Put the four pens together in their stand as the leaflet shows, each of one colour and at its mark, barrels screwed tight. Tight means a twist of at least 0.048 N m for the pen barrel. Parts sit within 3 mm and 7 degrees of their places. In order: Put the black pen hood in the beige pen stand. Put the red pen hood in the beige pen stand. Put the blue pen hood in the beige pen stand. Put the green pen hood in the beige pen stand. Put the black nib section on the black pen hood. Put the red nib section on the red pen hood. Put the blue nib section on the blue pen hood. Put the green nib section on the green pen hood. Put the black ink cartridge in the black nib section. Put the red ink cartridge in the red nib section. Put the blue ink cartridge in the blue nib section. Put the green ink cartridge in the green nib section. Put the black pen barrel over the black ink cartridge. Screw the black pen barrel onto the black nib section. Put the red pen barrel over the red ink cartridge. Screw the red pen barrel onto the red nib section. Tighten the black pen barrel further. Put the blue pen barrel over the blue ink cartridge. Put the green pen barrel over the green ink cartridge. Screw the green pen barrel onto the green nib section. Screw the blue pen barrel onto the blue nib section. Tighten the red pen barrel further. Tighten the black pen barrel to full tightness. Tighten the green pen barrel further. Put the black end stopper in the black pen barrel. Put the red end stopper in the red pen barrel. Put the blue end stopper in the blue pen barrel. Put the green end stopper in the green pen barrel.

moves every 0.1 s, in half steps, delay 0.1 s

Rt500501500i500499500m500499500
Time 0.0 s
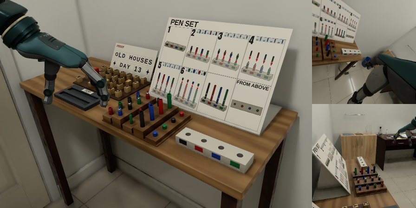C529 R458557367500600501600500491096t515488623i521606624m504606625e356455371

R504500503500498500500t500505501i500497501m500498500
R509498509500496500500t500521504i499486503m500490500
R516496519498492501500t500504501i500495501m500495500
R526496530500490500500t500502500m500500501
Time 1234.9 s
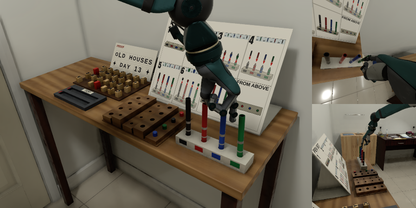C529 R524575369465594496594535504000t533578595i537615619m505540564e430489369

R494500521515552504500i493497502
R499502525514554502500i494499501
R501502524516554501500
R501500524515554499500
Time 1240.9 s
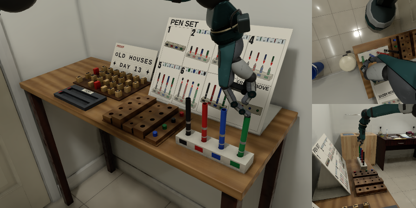C529 R554563375583555490447583516000t533578595i528603623m505540564e438503375

R493510499500500504500i500509497
R490512498499500507500i500510497
R488512499499500507500i500511497
R488514499499500507500i500513496
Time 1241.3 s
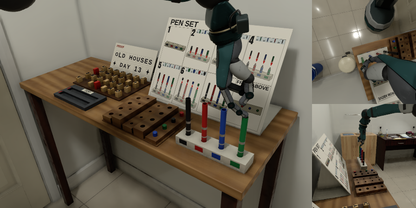C529 R552564375581557490445582516000t533578595i528602623m505540564e438503375

R490516498501502506500i501514495
R492518497501502506500i501515495
R493518499i501516494
Ri501517494
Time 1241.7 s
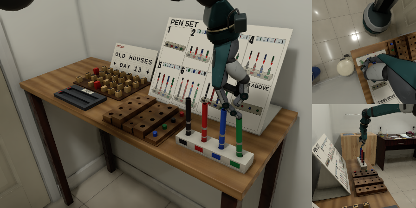C529 R549564374578561489441579516000t533578595i528602623m505540564e438503375

R501518502500500500500i501518493
Ri501519493
hold
Ri502520492
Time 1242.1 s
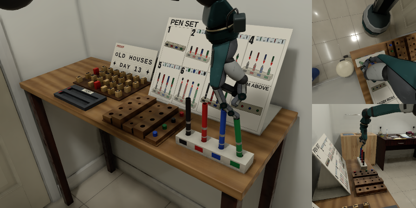C529 R549564374578562490440578516000t533578595i527603623m505540564e438502375

Ri502521491
Ri503522491
Ri503523490
Ri503525488
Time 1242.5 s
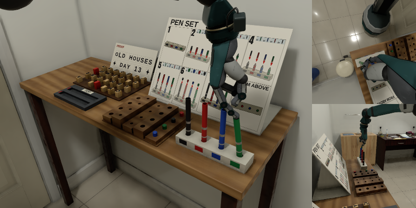C529 R549564374578562489440578516000t533578595i527603624m505540564e438502375

Ri503525487
Ri503524486
R504524500i503524486
R507520501501500497500i503525486
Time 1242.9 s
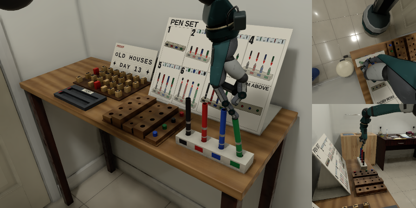C529 R549564374578562490440578516000t533578595i528606623m505540564e438502375

R512516501500500496500
R514516502501500493500i503524487
R516516501501500493500i502523487
R517516503501500493500
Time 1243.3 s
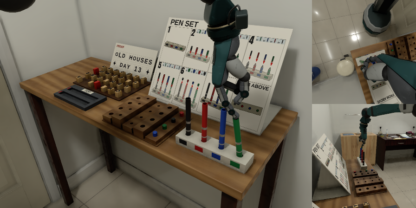C529 R550563375579560490441579516000t533578595i529611621m505540564e438503375

R520518504500500491500
R518518505500500491500i501516489
R518520505500500491500i500514491
R515522504500500491500i500514491
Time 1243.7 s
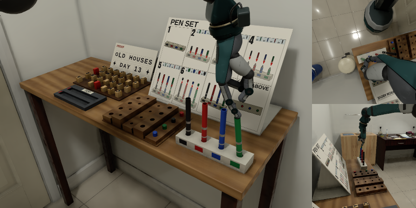C529 R552561375581558490444581516000t533578595i531618618m505540564e439504375

Ri499513492
Ri498511493
hold
R511520504i497508495
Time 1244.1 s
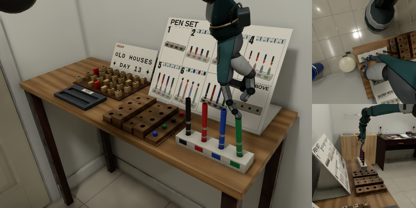C529 R553561375582556490445582516000t533578595i532619616m505540564e439504375

R509516505i497508496
R508512503i497507496
R506510504i498507497
R506506504i499506497
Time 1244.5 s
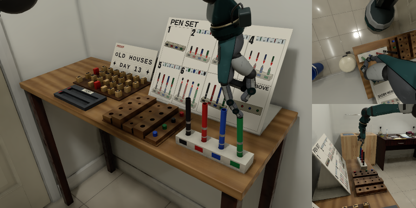C529 R553561375582556490446582516000t533578595i529618617m505540564e439504375

R504504505i499505498
R503504505i500503499
R503504505i500502499
R502504504i501500500
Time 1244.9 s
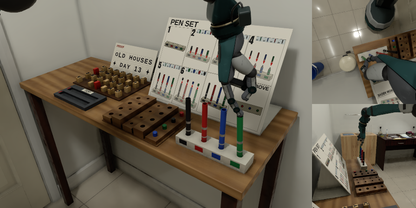C529 R554561375583555490446583516000t533578595i528619617m505540564e438503375

Ri500498501
Ri500495502
Ri500497501
Ri500498501
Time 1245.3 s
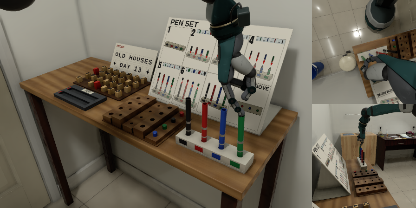C529 R554561376583555490447583516000t533578595i528616619m505540564e438503375

Ri500497502
R500500500500500500500i500496502
hold
hold
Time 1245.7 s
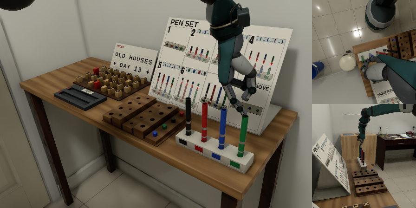C529 R554561376583555490447583516000t533578595i528612621m505540564e438502375

hold
hold
hold
R498502501
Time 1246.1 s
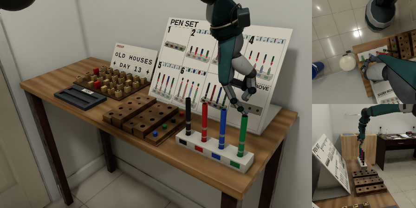C529 R554561376583555490447583516000t533578595i528610622m505540564e438502375

R496504502
R496506502
R498508501
R500508500
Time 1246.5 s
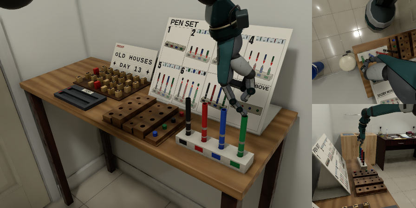C529 R554562376583555490447583516000t533578595i528610622m505540564e438502375

R500508500
R500508500
R500510500
Ri501502499
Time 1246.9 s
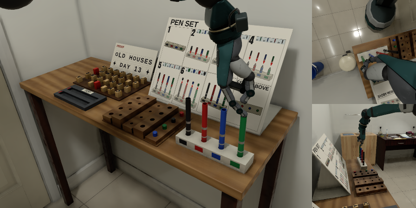C529 R553563376583555490447583516000t533578595i528608622m505540564e438502375

R500508500
R499508498
R496510497499500503500i501505498
R494510496500500504500i501506497
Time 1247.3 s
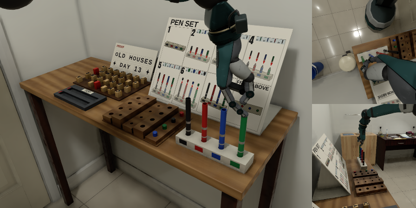C529 R553564376583555490447583516000t533578595i528605623m505540564e438502375

R492512497501500506500i501508497
R489512496499500507500i501510496
R491514495499500507500i501510496
R493514495501502506500i501510496
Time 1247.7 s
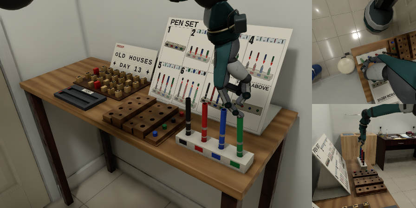C529 R551564376580559490443581516000t533578595i528605622m505540564e438502375

R493514495500502504500i502511496
R496514495
R498514496i502511496
R500512496500500500500i502512496
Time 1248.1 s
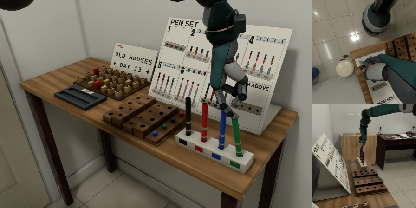C529 R549565375578562489440579516000t533578595i528606622m505540564e438502375

Ri503514495
Ri503515494
Ri504514494
Ri504515494
Ri504516494
Ri504517493
hold
R500514496501502502500i505516493
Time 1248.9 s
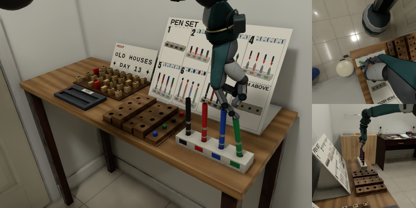C529 R549565375578561489440579516000t533578595i527605624m505540564e438502375

R498516487505520502500i505517492
R498516479512540501500i505518492
R496516473513552500500i505518491
R495518471513554500500i506519491
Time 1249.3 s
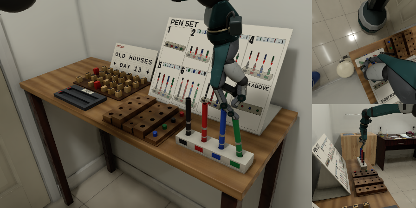C529 R549565373576562481443578527000t533578595i528604623m505540564e439503374

R493520468513554500500i506520490
R491522469513552500500i507521489
R491522469514552502500i508522489
R490522469514552502500i509521489
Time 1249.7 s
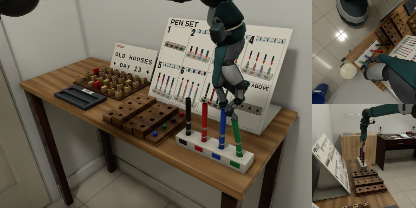C529 R547565367563566458462573557000t533578595i526608622m505540564e440505373

R488524470514552502500
R485526469513552500500i510519488
R485528469512552501500i510517489
R483528470512552503500i511516489
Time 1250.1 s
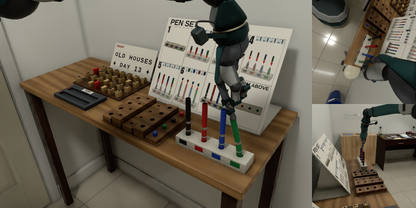C529 R544566363543571444488566574000t533578595i526614621m505540564e439505371

R482530471512552503500i511513491
R480530472512552503500i512514489
R479532475512550503500i512511491
R480532477512546503500i512510491
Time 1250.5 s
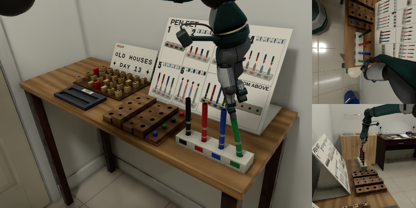C529 R540567361524576440514559580000t533578595i527617619m505540564e439504370

R488528479506530504500i512508492
R492528479i511508492
Ri510507492
hold
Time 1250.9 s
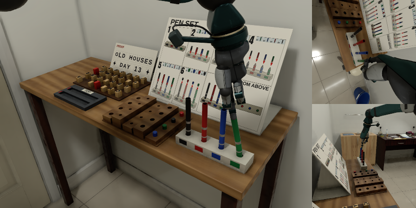C529 R537567361510580441533553578000t533578595i530617619m505540564e438502370

Ri510507491
R498526477498496505500i509502495
R495524476498500505500i509503497
R489524477504518505500
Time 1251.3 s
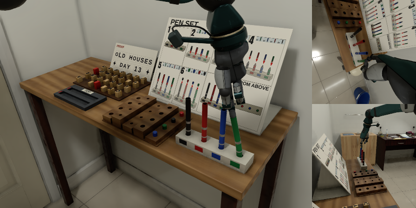C529 R537568361510580441534553578000t533578595i530616615m505540564e438501370

R480526477509538505500i509504499
R475526476512548505500i508503500
R474528479513550505500i507503500
R475528485513550505500i506502500
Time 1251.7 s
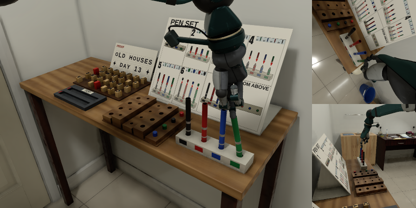C529 R534569361497584446552548571000t533578595i531615616m505540564e436499369

R476528487514552506500i505502500
R476528492514552506500
R475528494514552506500i504500501
R477528498514552506500
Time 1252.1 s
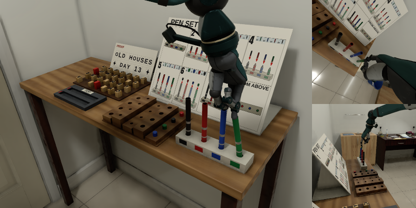C529 R529570363479590461576540551000t533578595i532616617m505540564e434495369

R479528499514552506500i503498502
R481528502515552508500i502497502
R481528507515552508500i501496502
R483526511516552510500i501496502
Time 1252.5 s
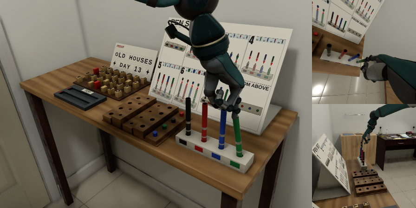C529 R526571366469593481591534523000t533578595i533616618m505540564e431491369

R486526513516552510500i500495503
R489524514516554510500
R490524516516554510500i497495503
R494524519516554510500i496496502
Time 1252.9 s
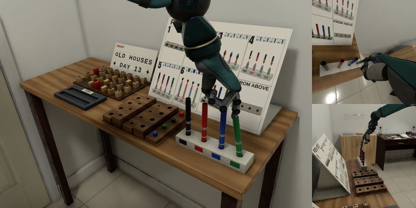C529 R524572372468594508594533488000t533578595i535614619m505540564e428487370

R497522521517554512500i495496502
R498522523517554512500i494495503
R499522525517554512500i494495503
R502522526517554512500i493495503
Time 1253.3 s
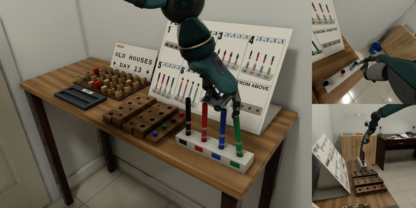C529 R524572377474592529585535462000t533578595i534612620m505540564e428486370

R502522526517552512500i495495502
R499524521512534510500i494495501
R495524513505514511500i494496501
R494524510502504513500i494497501
